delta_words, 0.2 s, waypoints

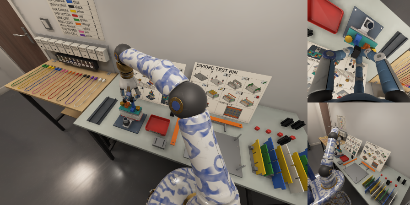R -127 487 470, -4 100 0, -94 -3 35, 11, tips 0 -23 146, 8 5 146, -7 5 146. Base. Camera 1478, 0 75 67, 100 0 0

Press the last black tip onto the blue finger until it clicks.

R right 1 down 5 close 11t500508497i497494498m503494498 B500500500
